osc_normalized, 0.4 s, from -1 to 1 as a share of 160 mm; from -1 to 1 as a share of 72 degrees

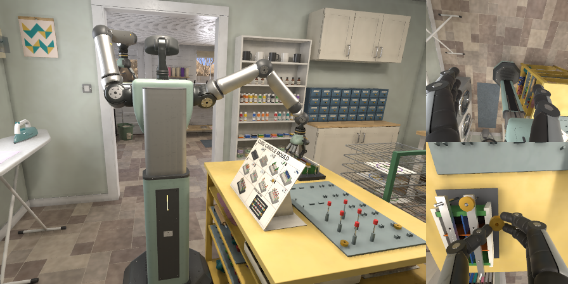R -91 -760 961, 0 0 -100, -4 100 0, 16, tips 0 -17 144, 23 15 146, 0 17 146, -23 85 143. L 508 226 1361, 0 0 -100, 0 -100 0, 126, tips 0 76 145, 23 -74 147, 0 -74 147, -23 -74 147. Base. Camera -1349 66 1432, 94 -23 -26, -24 -97 3

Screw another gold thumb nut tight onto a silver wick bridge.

[0.378, -0.106, 0.096, -0.001, -0.002, 0.529, 0.99, 0.000, 0.013, -0.003, 0.000, -0.007, -0.003, 0.000, -0.008, -0.003, 0.000, 0.000, 0.000, 0.000, 0.000, 0.000, 0.000, 0.000, 0.000, -1.00, 0.000, 0.000, 0.000, 0.000, 0.000, 0.000, 0.000, 0.000, 0.000, 0.000, 0.000, 0.000, 0.000, 0.000, 0.000]
